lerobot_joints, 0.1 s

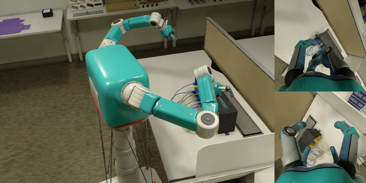R joints 55 64 -39 124 -124 101 79, 480 -305 1095, 52 -16 -84, -79 27 -54, 93, tips 0 -53 123, 54 0 123, 0 53 123, -53 0 123. L joints 60 75 -36 116 -113 82 52, 528 339 1175, 65 0 -76, 76 0 65, 0, tips 0 -18 95, 19 0 123, 0 16 67, -18 0 123. Torso joints 512. Base. Camera -305 -1257 2014, 26 77 -58, 93 -36 -7
{"right_j1.pos": 55.3, "right_j2.pos": 63.9, "right_j3.pos": -38.9, "right_j4.pos": 124.5, "right_j5.pos": -123.8, "right_j6.pos": 100.9, "right_j7.pos": 78.7, "right_grip.pos": 74, "right_thumb_x.pos": 0.0, "right_thumb_y.pos": -53.3, "right_thumb_z.pos": 123.0, "right_index_x.pos": 53.5, "right_index_y.pos": 0.0, "right_index_z.pos": 123.5, "right_middle_x.pos": 0.0, "right_middle_y.pos": 53.1, "right_middle_z.pos": 123.4, "right_ring_x.pos": -53.0, "right_ring_y.pos": 0.0, "right_ring_z.pos": 123.2, "left_j1.pos": 60.2, "left_j2.pos": 75.4, "left_j3.pos": -36.2, "left_j4.pos": 115.9, "left_j5.pos": -113.5, "left_j6.pos": 82.5, "left_j7.pos": 51.6, "left_grip.pos": 0, "left_thumb_x.pos": 0.0, "left_thumb_y.pos": -17.9, "left_thumb_z.pos": 95.4, "left_index_x.pos": 18.6, "left_index_y.pos": 0.0, "left_index_z.pos": 122.9, "left_middle_x.pos": 0.0, "left_middle_y.pos": 16.1, "left_middle_z.pos": 66.8, "left_ring_x.pos": -18.5, "left_ring_y.pos": 0.0, "left_ring_z.pos": 123.1, "t1.pos": 512.5, "forward.pos": 0.0, "left.pos": 0.0, "turn_left.pos": 0.0}

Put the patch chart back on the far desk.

{"right_j1.pos": 47.8, "right_j2.pos": 72.5, "right_j3.pos": -32.6, "right_j4.pos": 124.7, "right_j5.pos": -115.6, "right_j6.pos": 98.4, "right_j7.pos": 78.8, "right_grip.pos": 68, "right_thumb_x.pos": 0.0, "right_thumb_y.pos": -50.3, "right_thumb_z.pos": 123.0, "right_index_x.pos": 49.5, "right_index_y.pos": 0.0, "right_index_z.pos": 123.5, "right_middle_x.pos": 0.0, "right_middle_y.pos": 49.1, "right_middle_z.pos": 123.4, "right_ring_x.pos": -48.0, "right_ring_y.pos": 0.0, "right_ring_z.pos": 123.2, "left_j1.pos": 60.2, "left_j2.pos": 75.4, "left_j3.pos": -36.2, "left_j4.pos": 115.9, "left_j5.pos": -113.5, "left_j6.pos": 82.5, "left_j7.pos": 51.7, "left_grip.pos": 0, "left_thumb_x.pos": 0.0, "left_thumb_y.pos": -23.3, "left_thumb_z.pos": 85.1, "left_index_x.pos": 17.7, "left_index_y.pos": 0.0, "left_index_z.pos": 122.1, "left_middle_x.pos": 0.0, "left_middle_y.pos": 16.2, "left_middle_z.pos": 75.3, "left_ring_x.pos": -18.3, "left_ring_y.pos": 0.0, "left_ring_z.pos": 122.5, "t1.pos": 512.5, "forward.pos": 0.0, "left.pos": 0.0, "turn_left.pos": 0.0}
